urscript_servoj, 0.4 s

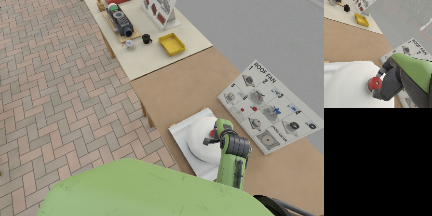R joints -17 0 120 -67 1, 389 -157 195, 0 0 -100, 100 -1 0, 16, tips 12 27 125, 17 70 125, 6 45 69, -10 41 62. Torso joints 922. Base. Camera 112 16 878, 44 12 -89, 26 -96 0
servoj([-0.2888, 0.0077, 2.1009, -1.1679, 0.0170])
rq_move(213)
set_thumb([0.012, 0.027, 0.125])
set_index([0.017, 0.070, 0.125])
set_middle([0.006, 0.045, 0.069])
set_ring([-0.010, 0.041, 0.062])
set_torso([0.922])
set_base([0.000, 0.000, 0.0000])

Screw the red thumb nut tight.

servoj([-0.2884, 0.0089, 2.1015, -1.1705, 0.0185])
rq_move(196)
set_thumb([0.017, 0.022, 0.124])
set_index([0.013, 0.076, 0.125])
set_base([0.000, 0.000, 0.0001])
